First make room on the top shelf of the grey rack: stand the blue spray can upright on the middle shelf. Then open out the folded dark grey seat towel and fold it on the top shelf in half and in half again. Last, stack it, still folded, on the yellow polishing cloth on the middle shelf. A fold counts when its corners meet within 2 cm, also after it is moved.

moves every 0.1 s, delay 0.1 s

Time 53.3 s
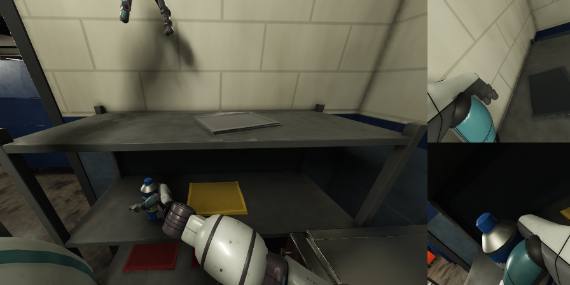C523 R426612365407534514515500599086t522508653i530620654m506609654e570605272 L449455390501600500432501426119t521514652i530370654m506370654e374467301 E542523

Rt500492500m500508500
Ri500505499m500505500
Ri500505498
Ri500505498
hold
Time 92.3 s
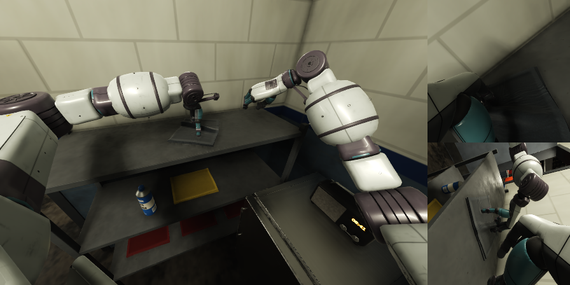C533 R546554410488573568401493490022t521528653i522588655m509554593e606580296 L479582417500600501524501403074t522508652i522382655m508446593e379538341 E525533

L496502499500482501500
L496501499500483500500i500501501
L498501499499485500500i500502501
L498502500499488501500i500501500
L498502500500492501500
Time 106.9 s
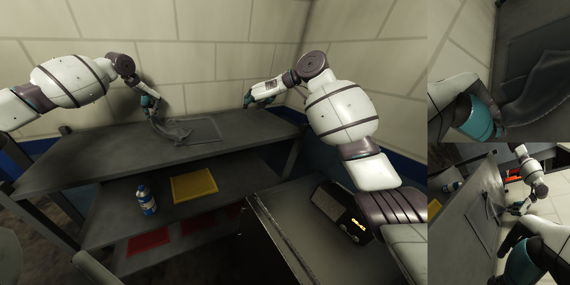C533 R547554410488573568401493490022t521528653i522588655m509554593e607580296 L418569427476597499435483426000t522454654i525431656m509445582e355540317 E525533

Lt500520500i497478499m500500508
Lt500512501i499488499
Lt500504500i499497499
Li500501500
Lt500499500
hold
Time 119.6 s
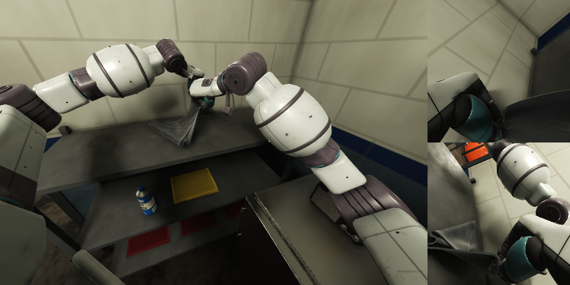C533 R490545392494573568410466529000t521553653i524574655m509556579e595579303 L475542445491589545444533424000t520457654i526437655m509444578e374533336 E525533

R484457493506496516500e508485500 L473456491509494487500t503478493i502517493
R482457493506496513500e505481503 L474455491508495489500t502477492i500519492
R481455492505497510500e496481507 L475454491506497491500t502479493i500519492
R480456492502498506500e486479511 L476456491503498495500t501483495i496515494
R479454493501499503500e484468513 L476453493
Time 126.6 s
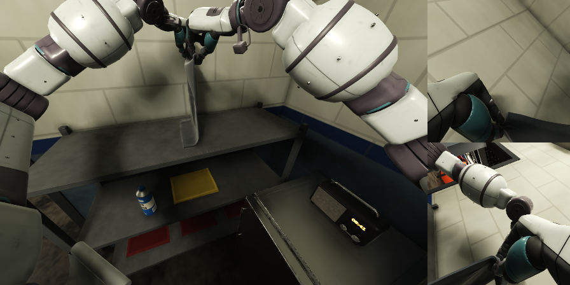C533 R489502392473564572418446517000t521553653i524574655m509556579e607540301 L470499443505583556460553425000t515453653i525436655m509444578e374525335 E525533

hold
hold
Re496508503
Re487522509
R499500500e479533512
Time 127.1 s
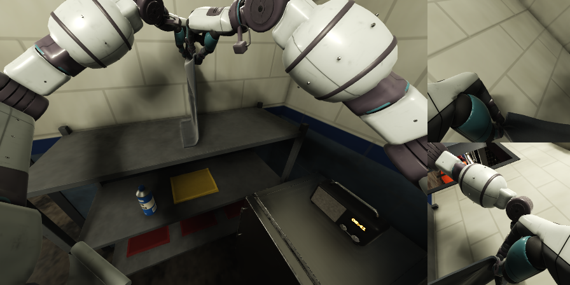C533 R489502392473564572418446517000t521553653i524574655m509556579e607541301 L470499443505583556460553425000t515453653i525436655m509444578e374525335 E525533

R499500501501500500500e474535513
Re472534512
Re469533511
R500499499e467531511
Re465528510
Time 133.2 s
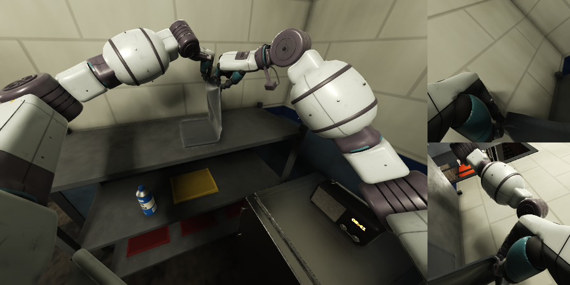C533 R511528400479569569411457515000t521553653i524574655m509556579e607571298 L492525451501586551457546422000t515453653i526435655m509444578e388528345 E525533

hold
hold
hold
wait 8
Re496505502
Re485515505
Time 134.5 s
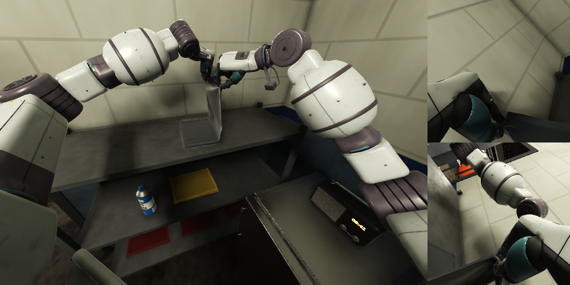C533 R511528400479569569411457515000t521553653i524574655m509556579e607571298 L492525451501586551457546422000t515453653i526435655m509444578e388528345 E525533

Re475524508
R499499500e470525508
Re469524508
Re468521508
Re473517506
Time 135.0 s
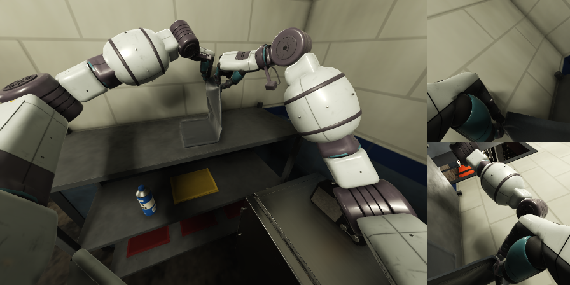C533 R511528399478569569411457515000t521553653i524574655m509556579e595581302 L493525451501586551457546422000t515453653i526435655m509444578e388528345 E525533

hold
hold
R501500500
hold
hold
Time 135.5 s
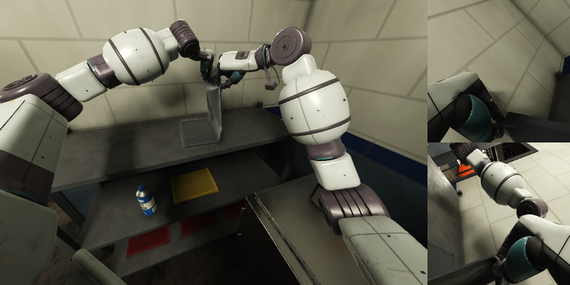C533 R511528399479569569411457515000t521553653i524574655m509556579e588585303 L492525451501586551457546422000t515453653i526435655m509444578e388528345 E525533

hold
hold
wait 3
R506506502500500499500e511498496 L507507502499500501500
R513514504500499498500e525495491 L514514505
R523523508499499497500e540489485 L525524509499501502500
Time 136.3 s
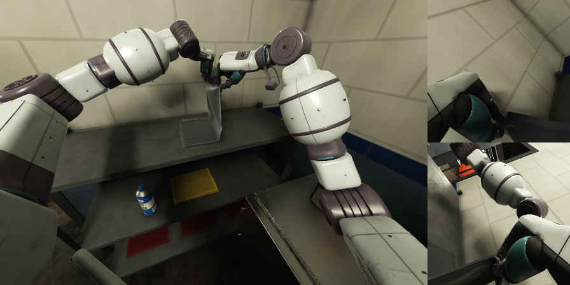C533 R512528400479569569411458515000t521553653i524574655m509556579e590585303 L493526452500586551457546422000t515453653i526435655m509444578e389528346 E525533

R530529511499498496500e549483481 L531529512498501502500
R534532513499498496500e548481478 L536534513498500502500
R535535513499498496500e534492481 L536535513498500502500
R535534512499498495500e517505487 L536535512498500502500t507484495i502518493
R533536512498498495500e505516491 L535536513498500502500t508481494i503521492
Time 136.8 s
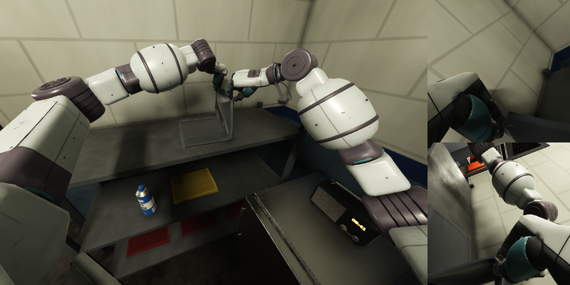C533 R527543405483571568407465514000t521553653i524574655m509556579e611579293 L509542457498588547455541421000t515453653i526435655m509444578e401531352 E525533

R533535513498498495500e503514492 L536537513498501502500t508478493i504523490
R534534514499498494500 L537536514498501502500t508481494i504521492
R535534512499498494500 L537536513498500502500t508478493i504523491
R534534511499499495500 L536535512498500502500t509476492i505526489e537510510
R529530510499499496500 L530531510499501502500t509472490i505528487e533508508
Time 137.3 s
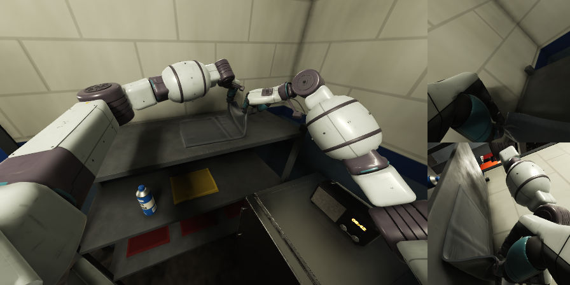C533 R545562411487575565404474511000t521553653i524574655m509556579e614585289 L528561464494590543453535419000t515453653i525436655m509444578e421536360 E525533

R524526509499499496500 L525526509499501501500t509469488i505530486e528508506
R520522508 L520523508
R517522507 L517522506500500500500t508472489i504527487
R515519506 L515519505t508474491i504524489
R513515505 L514515504t507481494i502518493
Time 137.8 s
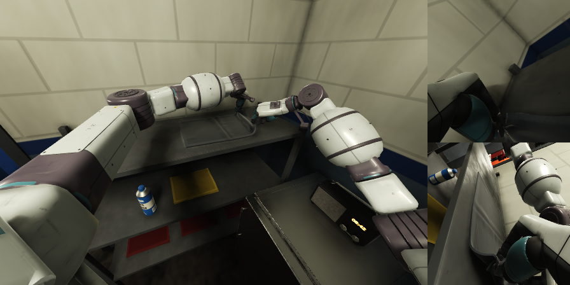C533 R558577416490576564403479510000t522553653i524574655m509556579e616588286 L542575469493591541452532419000t516454653i526437655m509444578e435541363 E525533

R508510502 L508510502t507485496i502516494
L502504501i503516494
R499498500
hold
Lt507483495
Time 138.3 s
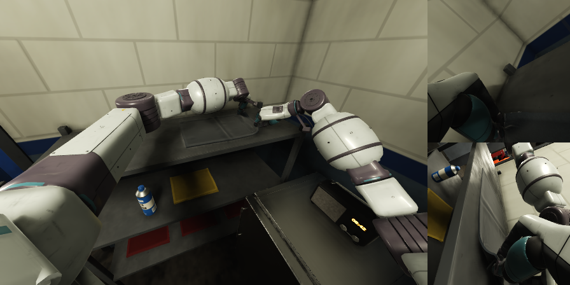C533 R562581417490576564403479510000t522553653i524574655m509556579e616590285 L545579470493591541452533419000t515454653i526438654m509444578e439543363 E525533

hold
R500501500
hold
hold
hold
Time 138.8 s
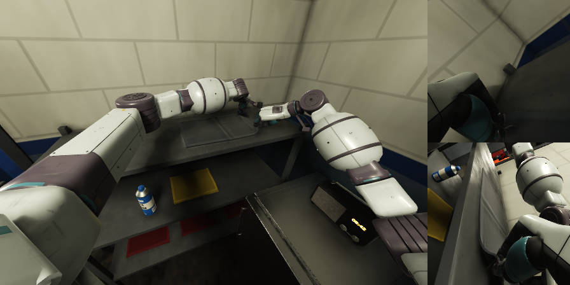C533 R562581417490576564403479510000t522553653i524574655m509556579e616590285 L545580470493591541452533419000t515454654i526438654m509444578e439543363 E525533

hold
hold
Rt503522490i504475490m500499501 Lt507486496i501511496m500500502
Rt501504497i501490496m500499506 Lt507499499i499496500m500501506
Rt500482500i499508499m500499510 Lt506513500i497480501m500503510
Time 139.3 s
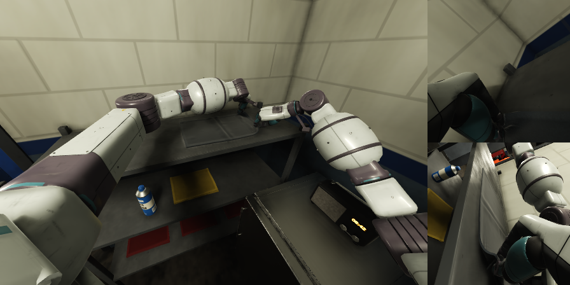C533 R562581417490576564403479510000t521553653i524574655m509556579e616590285 L545580470493591541452533419000t515455653i526438654m509444579e439543363 E525533

Rt500478501i498514500m499499511 Lt506517500i496474501m500500509
Rt500475500i498517500 Lt504516500i497476499m500499508
Rt500486500i499509500m500499504 Lt501508500i499488499m500499506
Rt500495500i500502500m500500502 Lt500503500i499497500m500500503
Lt500502500
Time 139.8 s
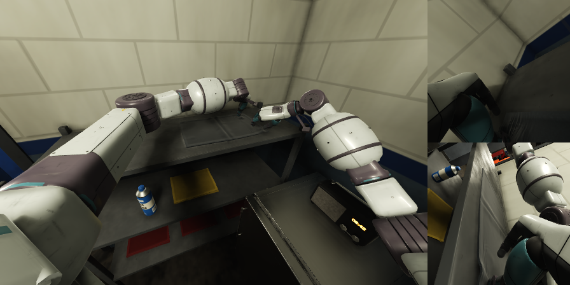C533 R562581417490576564403479510024t521527653i522589654m509554592e616590285 L545579470493591541452533419023t521471653i522411655m509445592e439543363 E525533

Rt500501500 Li500501500
Rt500501500
Lt500502500
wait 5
R499494500 L499494500
R498484499 L498484499t501502501
R494477498 L495476498500501500500e494486499
R489478496501499499500 L490477495500502501500t500499500
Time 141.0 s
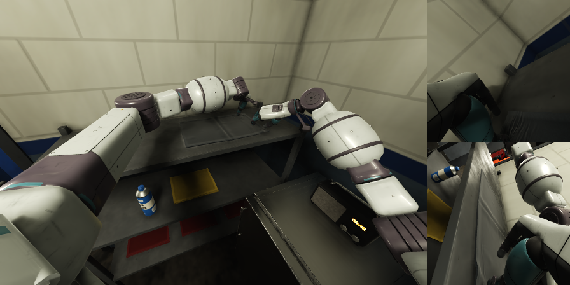C533 R561578417490576564403479510023t521527653i522589655m508554592e616588285 L545577469493591541452533419024t521473653i522412655m509445593e439542363 E525533

R485485494501496498500 L485485493499506503500
R483491494502493497500 L482491493498511504500
R481497495504491497500 L480496493497515505500
R478502494504491497500 L477500492496516506500
R476502493504491497500 L476501490496516507500
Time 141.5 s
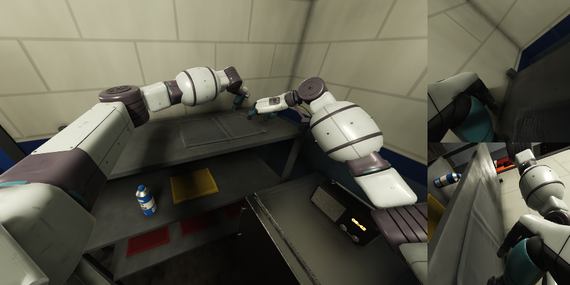C533 R554571414487574566401483500023t521527653i522589655m508554592e614585288 L537569466493591541438528427023t521472653i522412655m509445593e429537362 E525533

R475500492504490496500 L476499489496516507500
R476501491504490496500 L475500488496517506500
R476502492504491496500 L475501489496517506500
R476503492504491496500 L476502489496517506500e483498495
R476502493504490497500 L477502490495516507500
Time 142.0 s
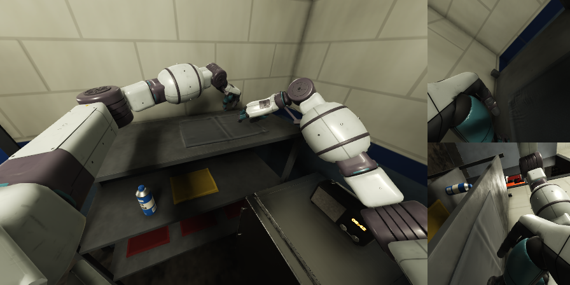C533 R541571410481570569402490483023t521527653i522589655m508554592e611587291 L525569460494592537416515447023t521472653i522412655m509445593e416537359 E525533

R478502493503491497500 L477501490496515506500
R480505493503492497500 L480504491496514505500
R479507493502494498500 L479508491497510504500
R476510492501497499500 L476511491498505502500
R476513492e496508499 L475514491
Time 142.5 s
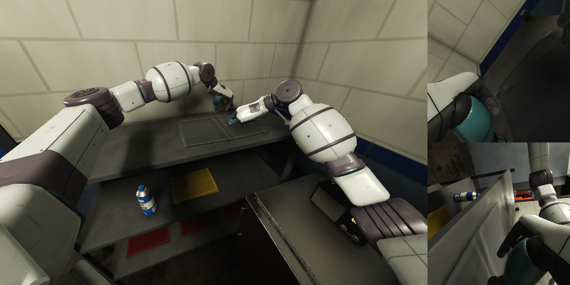C533 R528573407474567570405497468023t521527653i522589655m508554592e606588293 L513571455493594534405504470023t521472653i522412655m509445593e409538356 E525533

R479514492 L478513492
R486509494 L486509494
hold
hold
hold
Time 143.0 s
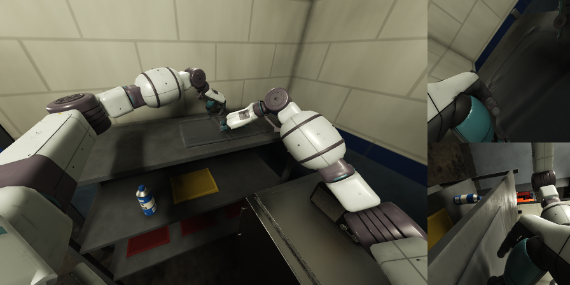C533 R519579404474567570406498467023t521527653i522589655m508554592e605592292 L504577452494594534404504471023t521472653i522412655m509445593e400541353 E525533

hold
R500506499 L499506500
R500511499500500501500 L499511499
R502514499 L500514499
R502511499 L500510499e498500499
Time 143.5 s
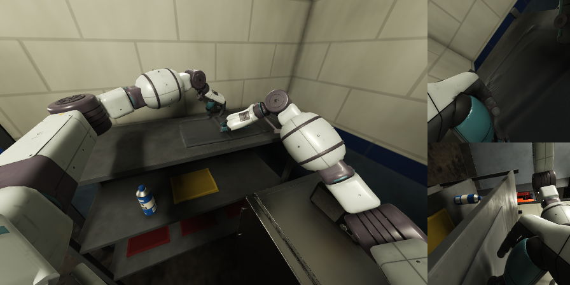C533 R520581403474567570406497467023t521527653i522589655m508554592e605594292 L504579452493594533404503471023t521472653i522412655m509445593e400542353 E525533

R502505499 L500505500
R500502499
hold
hold
hold
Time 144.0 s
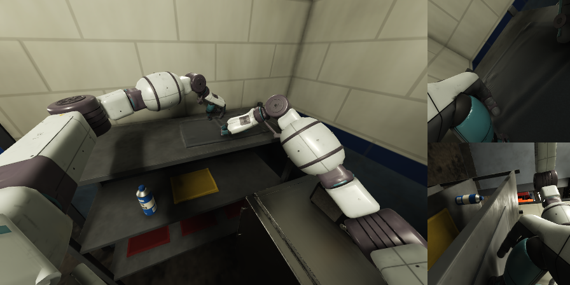C533 R520584403473567570406497467023t521527653i522589655m508554592e605596290 L504582452493594533404503471023t521472653i522412655m509445593e400543353 E525533

hold
hold
L499500500
Lt501500500
L500500501
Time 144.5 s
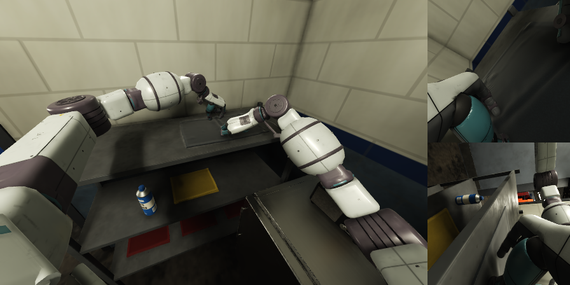C533 R520584403473567570406497467023t521527653i522589655m508554592e605596290 L504582452493594533404503471023t521472653i522412655m509445593e400543353 E525533

hold
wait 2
R500501500 L500502500
R500504501 L500505500
R500506502 L500505500
hold
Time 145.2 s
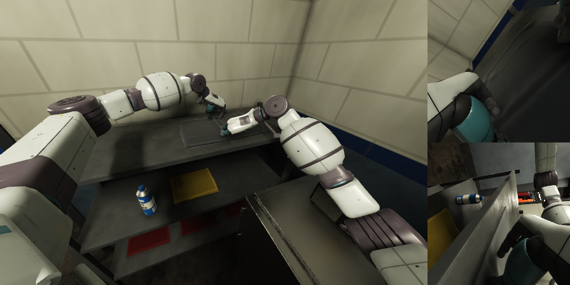C533 R520585403473567570406497467023t521527653i522589655m508554592e605596290 L504582452493594533404503471023t521472653i522412655m509445593e400543353 E525533

R499502502 L500503501t502500501
L500503501500500500500
Rt501500500
Rt502500500 Lt503500500
hold
R500501502
hold
Rt502500500i499499500 Lt504500500i500500499
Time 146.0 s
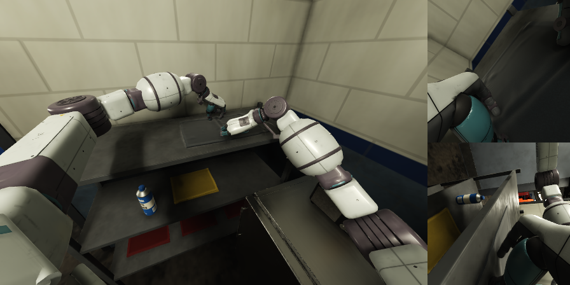C533 R520586404474567570406497467023t520528653i522589655m508554592e604596290 L504582452493594534404503471023t520472653i522412655m509445593e400543353 E525533

Rt503500500
Rt501503500i500497500 Lt502496500i500504500
Rt501504500i501495500 Lt501495500i500503500
R500502501 L500502500
Rt501504500i501495500 Lt501495500i500504500
R500502502i500495500 L500502501t501496500
Rt501503500i500495500 Lt501496500
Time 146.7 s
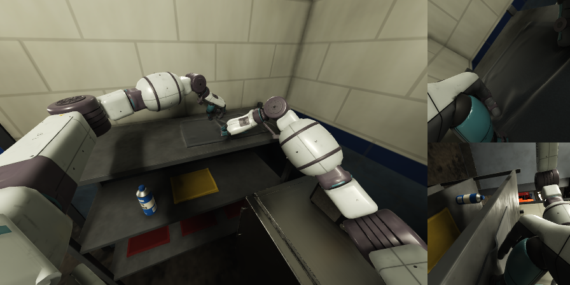C533 R520586404473566570406497467017t520531653i523584655m508554592e604596290 L504582452493594534404503471017t520468653i523415654m509445593e400543353 E525533

Rt501503500i500494500 L500503501t501496500i500504500
Rt501504500i501494500 Lt501496500i500504500
Ri501494500 Lt501496500i500505500
R500502501499500500500t501504500i501493499 Lt501496500i500505500
R500503502t501504500i501493499 Lt501496500i501505500
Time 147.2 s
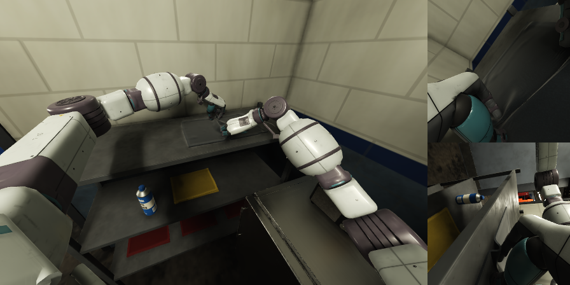C533 R520586404473566570406497467010t520535653i523578655m508554593e604596291 L504582452493594534404503471010t520463653i523420655m509445593e400543353 E525533

Ri501493499 Lt501496500i501505500
Rt501504500i501495500 Lt501496500i501506500
R501503501t501504500i501495500 Lt501496500i501506500
Rt501504500i501494500 Lt501496500i501506500
R501504502t500504500i501493500 Lt501496500i501507500
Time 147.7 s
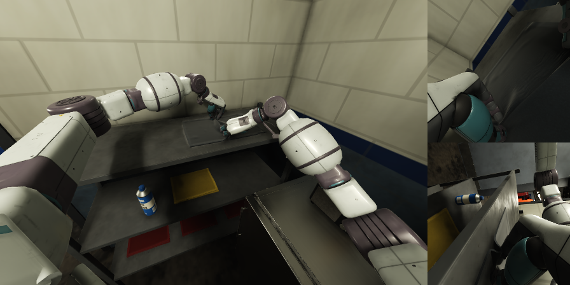C533 R520585404473567569406496467002t521540653i524572655m508554593e604596291 L504582452493594534404504471001t521457653i524427655m509445593e400543353 E525533

Rt500505500i501493499 Lt501495500i501507499
R501504502i501495499 Lt500495500i501509498
Rt501506500i501497499 Lt500494500i500504499
Rt501506500 Lt501493498i501508498
Rt501507500 L500503502t502482494i503519494m500500497
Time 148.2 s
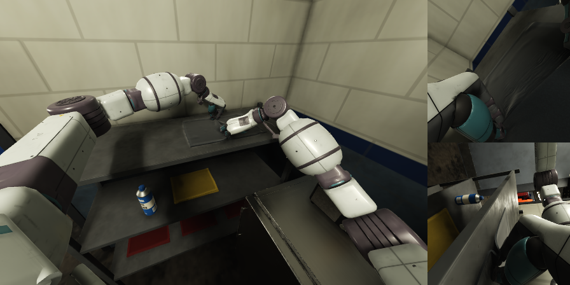C533 R520585404473567569406496467000t521544654i524569656m508554593e604596291 L504582452493594534404504471000t520455654i524432656m509445593e400543353 E525533

Rt501507499 Lt504472489i506530488m500501496
Rt501508499 Lt504469488i506532486m500500496
Rt501509497i501491497 Lt505469487i506531486m500500496
R501503501t502518493i503480493m500500497 Lt505468487i506531486m500500496
Rt504527489i506470488m500499496 Lm500500496
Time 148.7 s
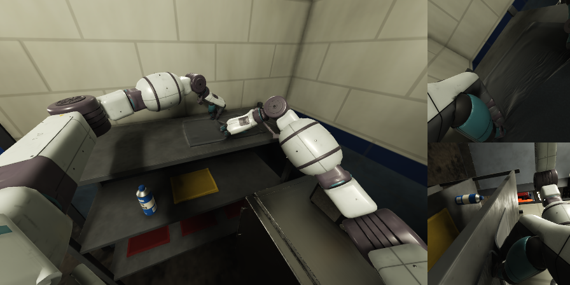C533 R520585404473567570406496467000t521549654i524571656m508554593e604596291 L504582452493594534404504471000t520453654i525435655m509445588e400543353 E525533

R501504502t504530487i506467486 Lm500500496
Rm500500496 Lm500500496
Rm500500496 Lm500500496
Rm500500496
Rt507525490m500500496 Lm500499498
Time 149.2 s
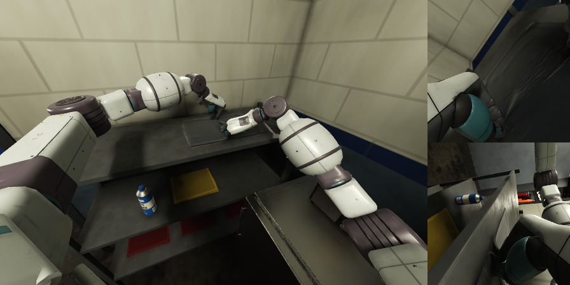C533 R520585404473567570406496467000t517554652i525566655m508554586e604596291 L504582452493594534404504471000t520453654i525435655m509445581e400543353 E525533

Rm500500496 Lm500499498
Rm500500496
R499498501m500501497 L498497500
R497487500 L496487500
R494475499m500501498 L493475499
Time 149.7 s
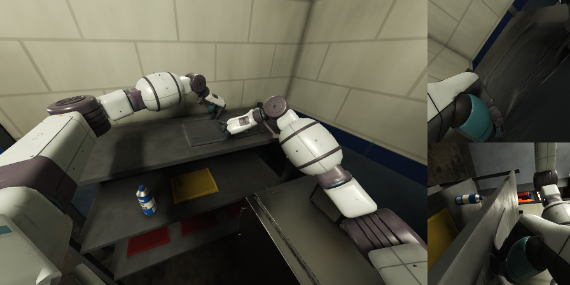C533 R520585404473567569406496467000t516556651i526565655m508554581e604596291 L504582451493594534404503471000t520453654i525435655m509444578e399543353 E525533

R491466497m500501498 L491467497
R489463495 L489465495499499502500
R487462494500501502500 L487463495498498504500e500481499
R485461495499501503500t508515494i503481492m500500501 L486460496498497505500e501477499
R484461495499501503500m500500502 L484460496497497507500e504478499
